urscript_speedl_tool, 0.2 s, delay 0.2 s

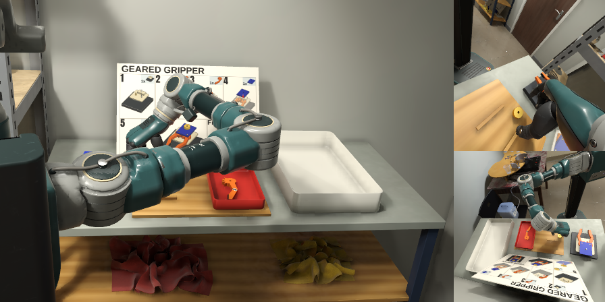R -172 583 1167, 0 100 1, -90 0 -43, 47, tips 15 4 124, 15 89 125, 6 43 74, -10 40 66, -21 39 60. Base. Camera 656, 3 41 91, 100 -7 0

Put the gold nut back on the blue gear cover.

speedl(in_tool([0.001, 0.000, 0.093, 0.00, 0.00, 0.00]), a=5)
rq_move(155)
set_thumb([0.000, 0.040, 0.000])
set_index([0.000, -0.043, 0.000])
set_middle([0.000, 0.000, 0.000])
set_ring([0.000, 0.000, 0.000])
set_little([0.000, 0.000, 0.000])
set_base([0.000, 0.000, 0.00])
